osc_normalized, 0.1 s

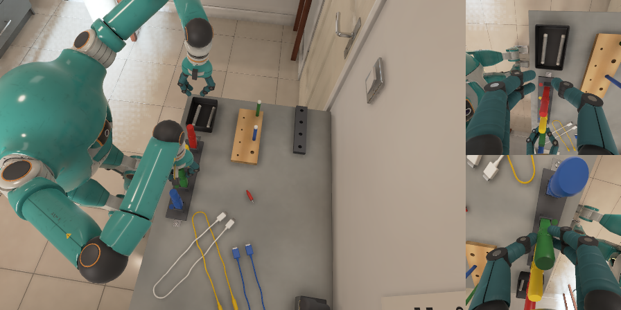R 441 -92 115, 0 0 -100, -96 -27 0, 15, tips 0 -17 144, 12 14 146, -12 17 146. L 435 174 195, -13 0 -99, 99 0 -13, 25, tips 0 22 145, 12 -20 146, -12 -21 146. Base. Camera 639 -433 948, -6 46 -89, 99 15 2

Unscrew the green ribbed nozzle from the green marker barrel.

[-0.002, 0.008, 0.000, -0.004, -0.002, 0.328, 0.99, 0.000, 0.000, 0.000, 0.000, 0.000, 0.000, 0.000, 0.000, 0.000, 0.000, 0.000, 0.000, 0.000, 0.000, 0.000, 0.61, 0.000, 0.000, 0.000, 0.000, 0.000, 0.000, 0.000, 0.000, 0.000, 0.000, 0.000, 0.000]
